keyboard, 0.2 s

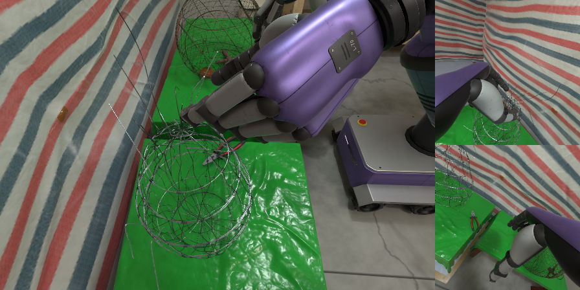R 223 410 785, 0 100 0, -100 0 8, 168, tips 26 -18 216, 37 182 218, 7 183 219, -22 184 213, -49 181 180. L -28 254 322, -72 59 37, 45 -1 89, 49, tips 26 -30 217, 26 -134 219, 11 -76 130, -17 -70 115, -37 -68 104. Camera 762, -4 77 64, 100 5 0

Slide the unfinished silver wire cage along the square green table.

L> a6 f5 w3
